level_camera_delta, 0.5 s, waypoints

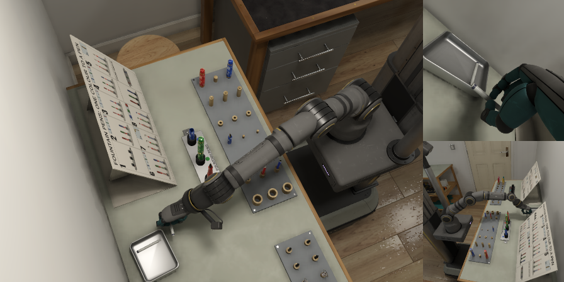R -76 1257 345, -15 99 -5, -96 -16 -22, 0, tips 15 30 90, 16 45 91, 6 37 56. Base. Camera 2148, 3 90 43, 100 -3 0

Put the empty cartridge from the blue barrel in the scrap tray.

R478497441493471520501t500502499i500497499m500500500 B500500500
